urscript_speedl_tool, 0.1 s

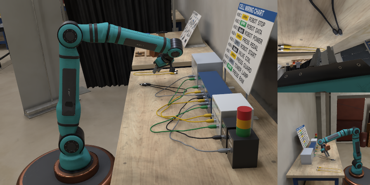R 63 525 1653, -45 71 54, -77 0 -64, 22. Base. Camera 608, -3 37 93, 100 8 0

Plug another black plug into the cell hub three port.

speedl(in_tool([0.040, 0.042, 0.021, -0.38, 0.05, -0.38]), a=5)
rq_move(203)
set_base([0.000, 0.000, 0.00])
